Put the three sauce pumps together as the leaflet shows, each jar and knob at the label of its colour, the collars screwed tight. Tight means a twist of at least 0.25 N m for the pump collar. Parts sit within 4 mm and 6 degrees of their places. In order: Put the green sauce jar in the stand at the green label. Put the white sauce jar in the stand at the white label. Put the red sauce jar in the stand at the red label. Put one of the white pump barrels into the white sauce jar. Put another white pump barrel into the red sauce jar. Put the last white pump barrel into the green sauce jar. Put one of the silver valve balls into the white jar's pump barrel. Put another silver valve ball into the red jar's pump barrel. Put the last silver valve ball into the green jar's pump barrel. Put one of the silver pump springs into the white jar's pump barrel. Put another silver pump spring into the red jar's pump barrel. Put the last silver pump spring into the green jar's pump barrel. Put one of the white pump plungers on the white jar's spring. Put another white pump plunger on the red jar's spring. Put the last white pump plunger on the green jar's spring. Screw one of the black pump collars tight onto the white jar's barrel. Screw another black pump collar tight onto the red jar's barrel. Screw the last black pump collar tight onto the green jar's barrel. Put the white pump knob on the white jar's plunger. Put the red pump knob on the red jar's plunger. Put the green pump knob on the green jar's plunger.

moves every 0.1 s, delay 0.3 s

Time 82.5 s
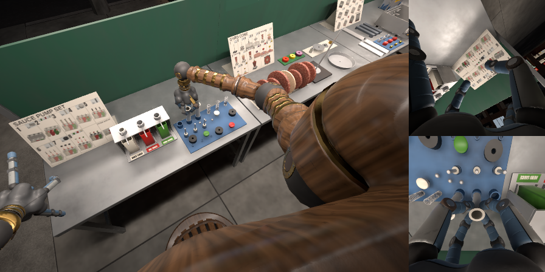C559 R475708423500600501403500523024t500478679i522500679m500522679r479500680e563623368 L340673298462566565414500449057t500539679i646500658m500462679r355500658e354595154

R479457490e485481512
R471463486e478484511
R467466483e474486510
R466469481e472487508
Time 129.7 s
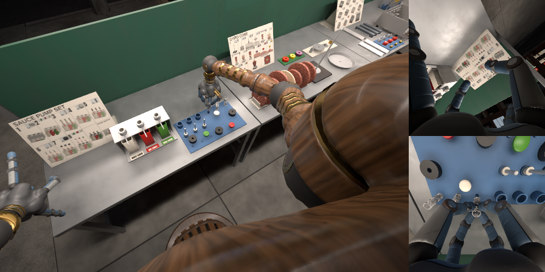C559 R506711442500600501403500524016t500482678i517499679m500518679r481500678e576620366 L340673298462566565414500449057t500539679i646500658m500462679r355500658e354595153

R457476475e479495508
R458475476e477494508
R458475477e475493509
R459476477e474493509
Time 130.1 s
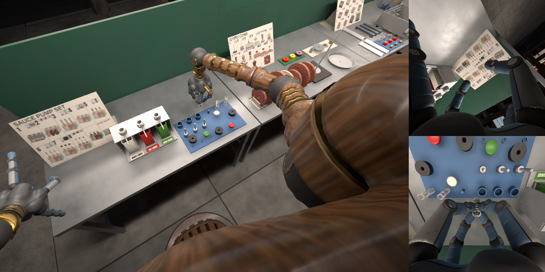C559 R491697434500600501403500524016t500482678i518500679m500518679r482500678e573616369 L340673298462566565414500449057t500539679i646500658m500462679r355500658e354595154

R459477477e472493508
R459478477e470492507
R458479477e468492506
R457480476e466492505
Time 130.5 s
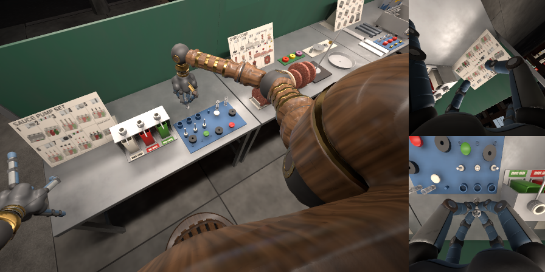C559 R472686423500600501403500524016t500482678i518500679m500518679r482500678e564613373 L340673298462566565414500449057t500539679i646500658m500462679r355500658e354595154

R457482475e464493504
R456485475e462493502
R456487475e460492501
R456489475
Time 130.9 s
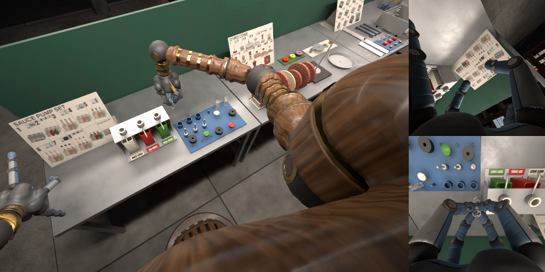C559 R455678414500600500403500524016t500482678i518500679m500518679r482500678e550610375 L340673298462566565414500449057t500539679i646500658m500462679r355500658e354595154

R457491475
R456495474
R454498473e455494491
R453499473e454493489
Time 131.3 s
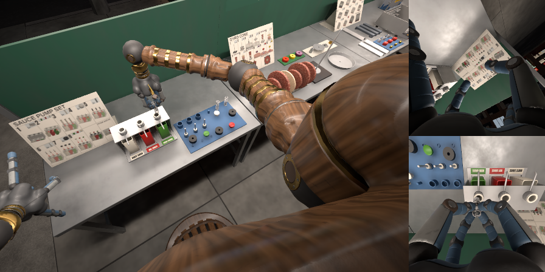C559 R432671402501600500403501524016t500482678i518500679m500518679r482500678e533606376 L340673298462566565414500449057t500539679i646500658m500462679r355500658e354595154

R454499473t500505498i491500495m501491495r508501496e455493487
R455500473e455493484
R458501475e457494482
R469508481e467498483
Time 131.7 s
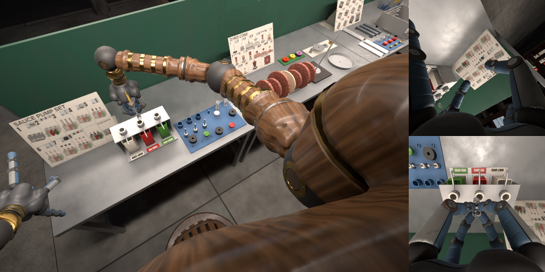C559 R411671390501600500403501524016t500482678i517500679m500518679r482500678e514604372 L340673298462566565414500449057t500539679i646500658m500462679r355500658e354595154

R481513488e478501487
R493510495
R500505499
hold
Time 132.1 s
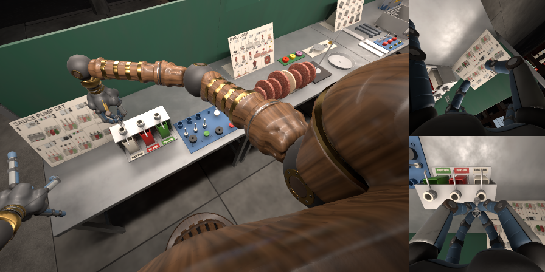C559 R393672380501600500403501524016t500482679i518499679m500518679r482500678e496602365 L341673298462566565414500449057t500539679i646500658m500462679r355500658e355595154

R502500501
R502500500
hold
Rt500505497m499492496
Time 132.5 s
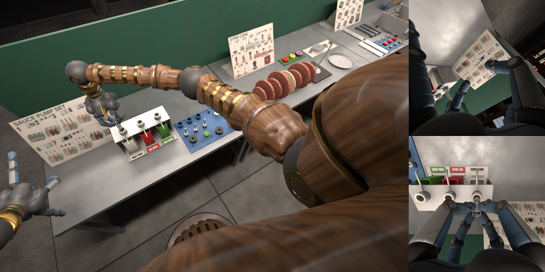C559 R390676378500600500403500524016t500482679i518499679m500518679r482500678e494602363 L341673298462566565414500449057t500539679i646500658m500462679r355500658e355595154

hold
hold
R502500499
R502502499
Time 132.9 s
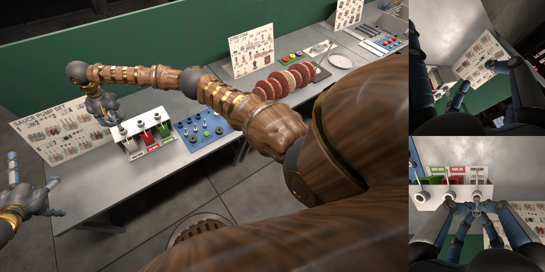C559 R390676379500600500403500524016t500482678i517499679m500518679r482500678e494603363 L341673298462566565414500449057t500539679i646500658m500462679r355500658e355595154

R502506499
R502508499
R502505500
hold
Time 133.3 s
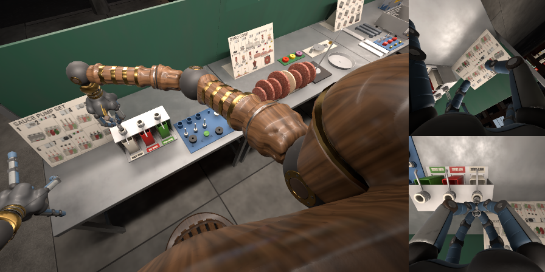C559 R390677378500600500403500524016t500482678i517499679m500518679r481500678e494603363 L341673298462566565414500449057t500539679i646500658m500462679r355500658e355595154

hold
hold
R501507499t500510495i484501491m500484492r515500493
R501515499t500516490i475501484m500475485r524500486
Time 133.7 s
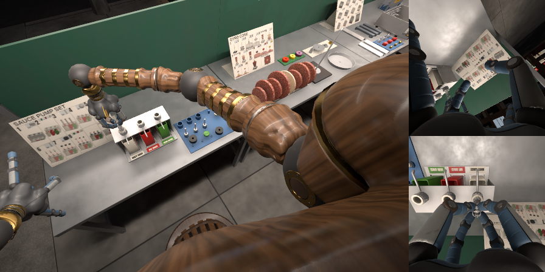C559 R391679379500600500403500524016t500482678i517499679m500518679r481500678e494604363 L341673298462566565414500449057t500539679i646500658m500462679r355500658e355595154

R502521500t500519489i472501482m500472482r527500483
R503524501t500514492i478501487m500479487r521500488
R502522499t500504498i493500497m500493497r507500497
R501516499t500499500i501500500m500501500r499500500
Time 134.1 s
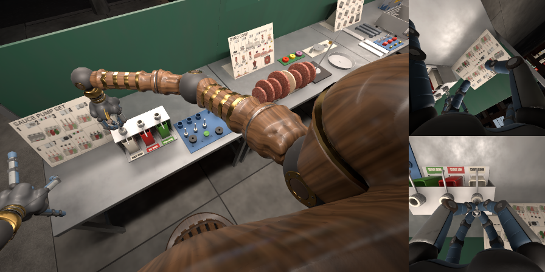C559 R390684379500600500403500524015t500483678i517499678m500517679r482500678e494606362 L341673298462566565414500449057t500539679i646500658m500462679r355500658e355595154

R501508499t500498500i502500500m500501500r498500500
R502502499t500498500i502500500m500502500
Rt500498500i502500500m500503500r498500500
Rt500495500i507500500m500507500r495500500
